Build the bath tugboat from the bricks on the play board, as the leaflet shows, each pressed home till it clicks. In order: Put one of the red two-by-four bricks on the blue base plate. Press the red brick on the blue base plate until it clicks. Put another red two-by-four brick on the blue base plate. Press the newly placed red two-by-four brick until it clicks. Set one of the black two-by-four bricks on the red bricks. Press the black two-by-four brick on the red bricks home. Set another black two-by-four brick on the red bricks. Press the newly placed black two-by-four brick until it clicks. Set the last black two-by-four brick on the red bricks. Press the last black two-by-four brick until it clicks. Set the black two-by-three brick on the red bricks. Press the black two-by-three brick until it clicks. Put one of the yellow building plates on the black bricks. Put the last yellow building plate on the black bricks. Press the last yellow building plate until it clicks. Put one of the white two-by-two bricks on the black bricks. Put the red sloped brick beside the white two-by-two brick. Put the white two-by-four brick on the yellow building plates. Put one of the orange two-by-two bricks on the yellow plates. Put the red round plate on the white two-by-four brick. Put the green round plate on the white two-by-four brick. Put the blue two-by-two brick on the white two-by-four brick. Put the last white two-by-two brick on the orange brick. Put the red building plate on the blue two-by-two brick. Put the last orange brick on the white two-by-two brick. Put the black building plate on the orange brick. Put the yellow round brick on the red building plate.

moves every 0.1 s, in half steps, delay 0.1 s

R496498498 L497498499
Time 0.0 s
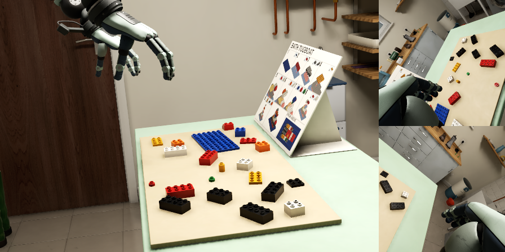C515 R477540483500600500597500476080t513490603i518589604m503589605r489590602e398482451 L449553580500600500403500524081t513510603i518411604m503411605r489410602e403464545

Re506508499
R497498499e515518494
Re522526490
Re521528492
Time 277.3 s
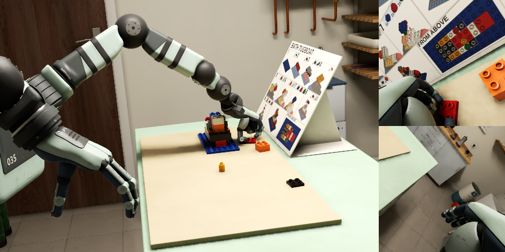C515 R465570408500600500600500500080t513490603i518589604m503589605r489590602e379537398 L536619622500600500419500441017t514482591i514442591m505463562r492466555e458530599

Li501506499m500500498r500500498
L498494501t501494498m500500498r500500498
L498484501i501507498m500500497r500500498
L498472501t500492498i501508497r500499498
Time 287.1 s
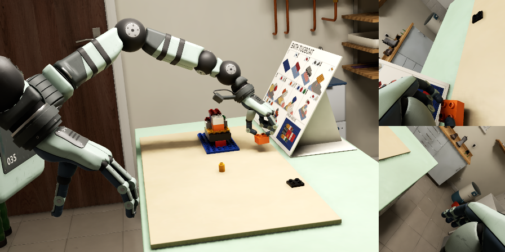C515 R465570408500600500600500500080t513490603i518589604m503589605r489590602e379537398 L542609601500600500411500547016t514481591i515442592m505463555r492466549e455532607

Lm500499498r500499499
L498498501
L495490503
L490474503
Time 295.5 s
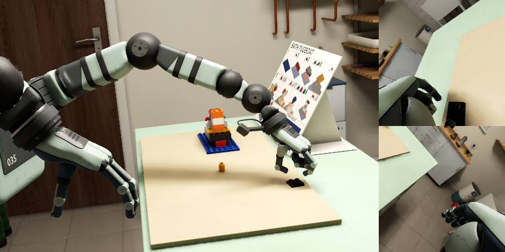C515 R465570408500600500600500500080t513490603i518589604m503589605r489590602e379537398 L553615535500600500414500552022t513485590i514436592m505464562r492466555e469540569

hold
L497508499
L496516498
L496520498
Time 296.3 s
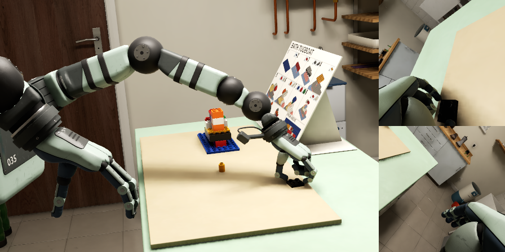C515 R465570408500600500600500500080t513490603i518589604m503589605r489590602e379537398 L553619535500600500414500552022t513485590i514436592m505464562r492466555e469542569

hold
Lt500499501i500502500
Lt501496501i501505500
hold
Li500500499
Lt500497499i500503499m500500499
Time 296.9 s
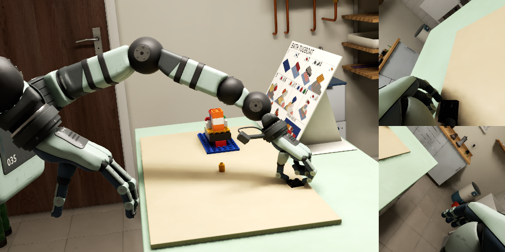C515 R465570408500600500600500500080t513490603i518589604m503589605r489590602e379537398 L553619535500600500414500552018t514482591i514440592m505464562r492466555e470542569

Li500504499m500500498r500500498
Lt500498499
Lt500497499m500500498r500500498
L497498502t500496499i500504499m500500498r500500498
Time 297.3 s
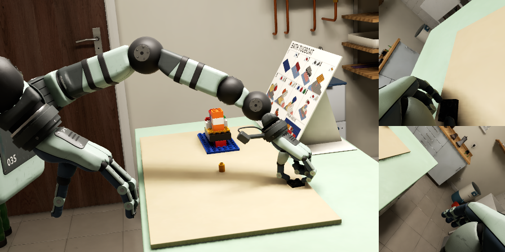C515 R465570408500600500600500500080t513490603i518589604m503589605r489590602e379537398 L553619535500600500414500552016t514481590i514441591m505464561r492466554e470542569

L497490502
L497478502i501505499
L497466502t501495499m500500499r500499499
L498460504t501494498i501506498m500500498
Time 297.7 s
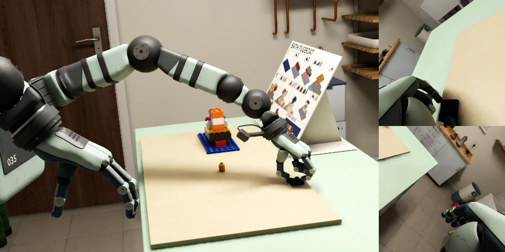C515 R465570408500600500600500500080t513490603i518589604m503589605r489590602e379537398 L553617535500600500414500552016t514481591i514441591m505464559r492466552e469541569

L498474504
Lt500492497i501508497m500500498r500500499
L498498501
Lt500491497i501509496m500499498r500500498
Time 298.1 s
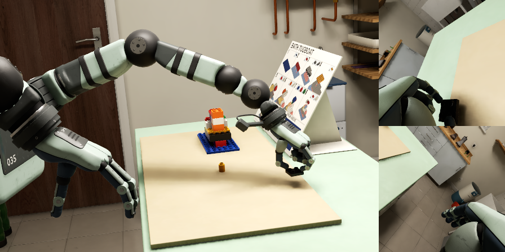C515 R465570408500600500600500500080t513490603i518589604m503589605r489590602e379537398 L553612535500600500414500552015t514481591i514441592m505464557r492465551e468538569

hold
Lt501489497i502510496m500499498r500499498
L495490507
L493476516t501488496i502511495m500500498
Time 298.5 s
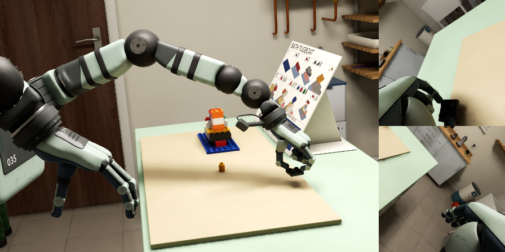C515 R465570408500600500600500500080t513490603i518589604m503589605r489590602e379537398 L553612535500600500414500552016t514481591i514441592m505462554r492465549e468538569

L483464535
L470462559500502500500r499499499
L461464580500504500500
L456468592500504500500
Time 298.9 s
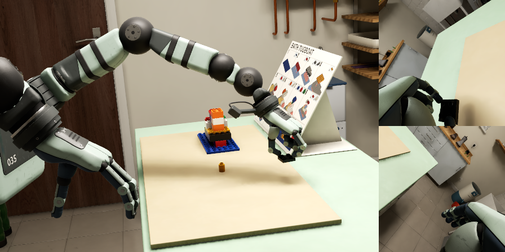C515 R465570408500600500600500500080t513490603i518589604m503589605r489590602e379537398 L548605544500600500415500552016t514480591i514441592m505463553r491464548e465531575

L455472598500504500500
L453474599500504500500
L450474601501504502500e457472573
L450472598499504503500e455478570
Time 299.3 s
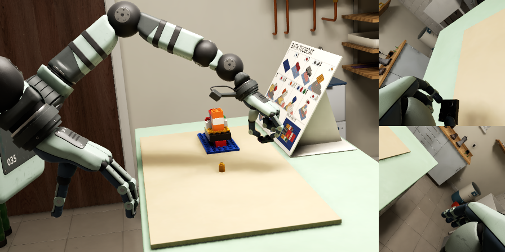C515 R465570408500600500600500500080t513490603i518589604m503589605r489590602e379537399 L539599565501600500416501555016t514480591i514441592m505463553r491463547e456521589

L453472599498504501500
L454472600500504500500
L453472599501504502500t501492497i502508497
L451474595501504502500t501495498i501506498
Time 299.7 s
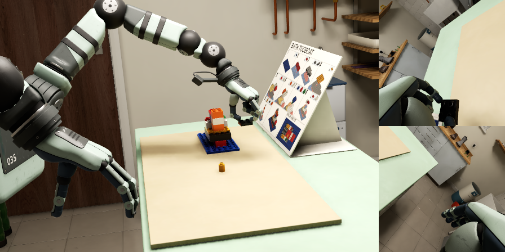C515 R465570408500600500600500500080t513490603i518589604m503589605r489590602e379537398 L529593586500600500418500557016t514480591i514441592m505463553r491463547e445516603

L449474596500504500500
L449474599500504500500t500495498
L452478593500504500500t500494498
L458486582501504502500t500493498i501507497
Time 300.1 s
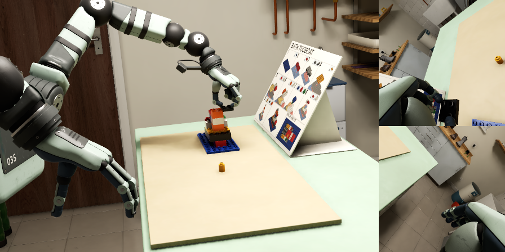C515 R465570408500600500600500500080t513490603i518589604m503589605r489590602e379537398 L517587610501600499420501560016t514481591i514442592m505463553r491463547e431515615

L468498560t500492498i501508497
L481512539
L490516519
L495510507
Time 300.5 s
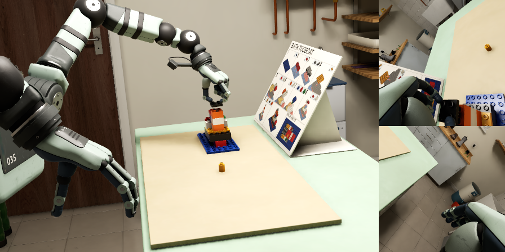C515 R465570408500600500600500500080t513490603i518589604m503589605r489590602e379537398 L512588619500600500421500561016t514481591i514442592m505463553r491463547e429516618

hold
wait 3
L499498498
hold
L498498497
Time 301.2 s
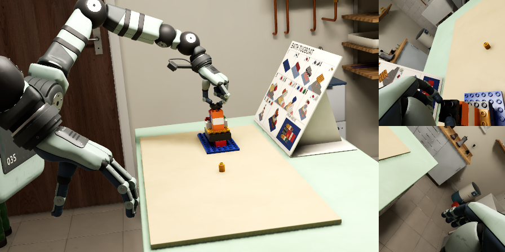C515 R465570408500600500600500500080t513490603i518589604m503589605r489590602e379537398 L512589619499600500421500561016t514481591i514442592m505463553r491463547e429516619

hold
hold
L498498501
L498500501499500498500
L498506501497500499500
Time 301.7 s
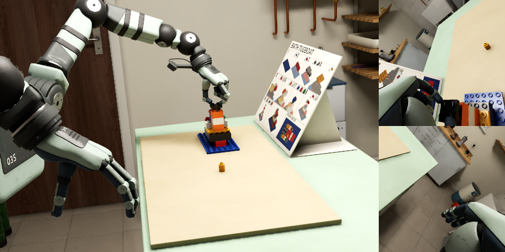C515 R465570408500600500600500500080t513490603i518589604m503589605r489590602e379537398 L512589619500600500421500561016t514481591i514442592m505463553r491463547e429516618

L498508501497500499500
L498506501
L498504501
hold
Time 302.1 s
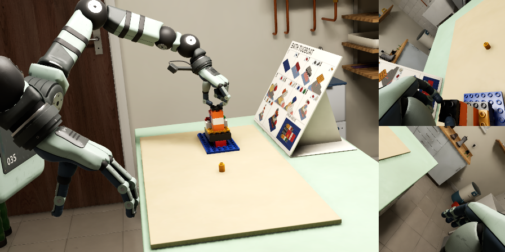C515 R465570408500600500600500500080t513490603i518589604m503589605r489590602e379537398 L512591619500600499421501561016t514481591i514442592m505463553r491463547e429517620

hold
Lt501491497
Lt501490496i502509496
Lt501488495i502511495
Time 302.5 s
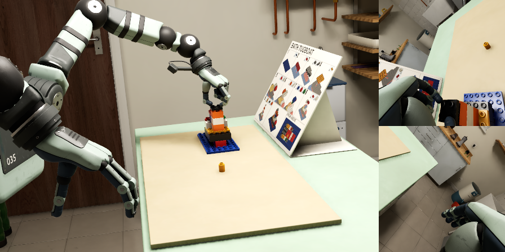C515 R465570408500600500600500500080t513490603i518589604m503589605r489590602e379537398 L512591619500600499421501561016t514481591i514442592m505463553r491463547e429517620

L499502498t501488496
L499506498
L497512499
L497518502
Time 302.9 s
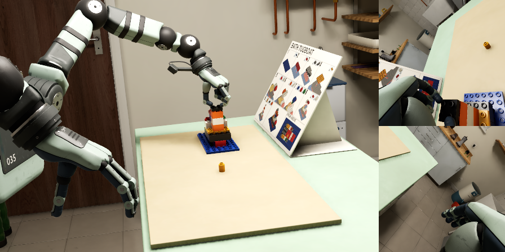C515 R465570408500600500600500500080t513490603i518589604m503589605r489590602e379537398 L512591619500600499421501561016t514481591i514442591m505463553r491463547e429517619

L497524502
L497522502
L497520502
hold
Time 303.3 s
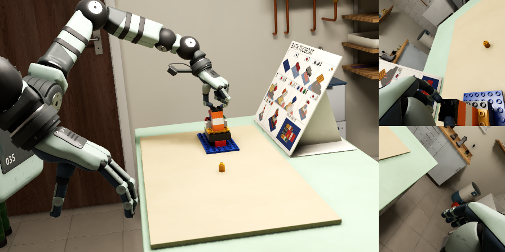C515 R465570408500600500600500500080t513490603i518589604m503589605r489590602e379537398 L512592619501600499421502561016t514481590i514441591m505463553r491463547e430518620

hold
L497510502t501494499i501506498
L497502502t500500501i500501500
L497492502t500501500i500499500
L497482499
L497472488500498500500t500502500i500498500
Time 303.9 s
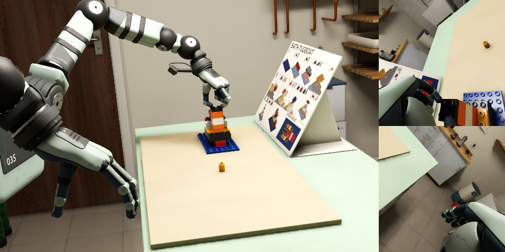C515 R465570408500600500600500500080t513490603i518589604m503589605r489590602e379537399 L512592619500600499421501561016t514481590i514441591m505463553r491463547e429518620

L497470471500494500500t499505500i499495500m500501504r500502503
L498482445500486500500t498507500i499492500m500501506r500501504
L499500422500478500500t499510502i499490503m500501506r500501504
L497512407502474499500t499511507i499491506m500500505r501501504
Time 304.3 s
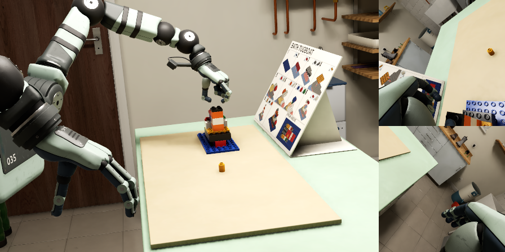C515 R465570408500600500600500500080t513490603i518589604m503589605r489590602e379537398 L512587613500600499418501557023t513485590i513436591m505464556r491465550e428513616

L495520404502470499500t500512510i500489510m500500504r501501504e502472460
L494524402500470500500t501509510i500490510
L493524405500470500500t500505507
L496524401500470500500t500502503i500498503r500500501
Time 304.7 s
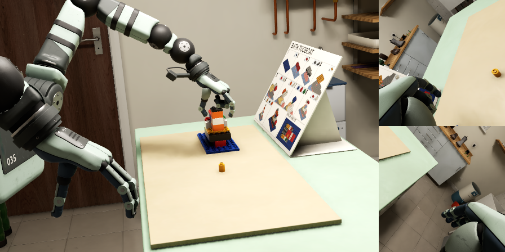C515 R465570408500600500600500500080t513490603i518589604m503589605r489590602e379537398 L512592590500600499406500535046t513500601i513420603m505464562r492466554e429506604

L497526403500470500500
L497528419500474500500t500501500
L495530436500478500500
L496530461500488500500
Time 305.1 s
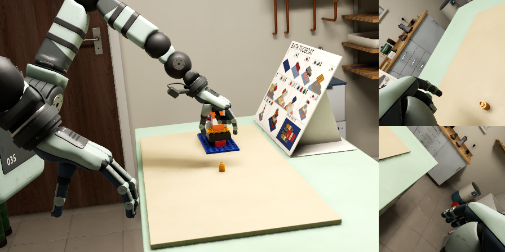C515 R465570408500600500600500500080t513490603i518589604m503589605r489590602e379537398 L512598570500600500401500515047t513501603i513420604m505464562r492466555e436503590

L498528480500496500500
L500516496
L498506501
hold
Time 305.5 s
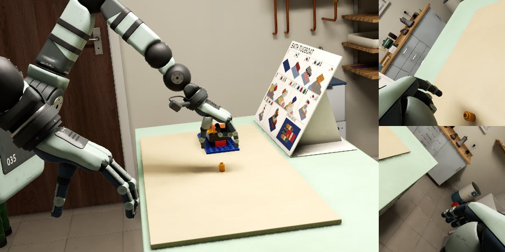C515 R465570408500600500600500500080t513490603i518589604m503589605r489590602e379537398 L511602566500600500401500511048t513502603i513420604m505464562r492466555e439505587

hold
hold
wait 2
L500500504
hold
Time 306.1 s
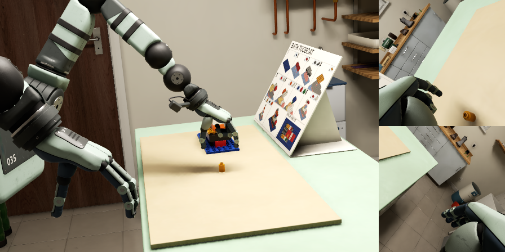C515 R465570408500600500600500500080t513490603i518589604m503589605r489590602e379537398 L512603566500600500401500512048t513502603i513420604m505464562r492466555e439505587

hold
L498498501
hold
Li500499500
Lt500502501i500497501
Lt500505500i500494500
Lt500507500i500494500
Lt500506499i500495499
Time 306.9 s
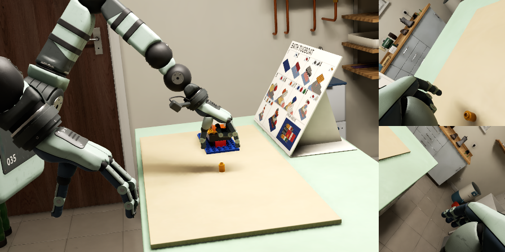C515 R465570408500600500600500500080t513490603i518589604m503589605r489590602e379537398 L512603566500600500401500512053t513505604i513415605m505464562r492466555e439505587

hold
hold
Lt500501500
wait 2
L498506501t500491501i500503501
L498514501t500487502i500507502
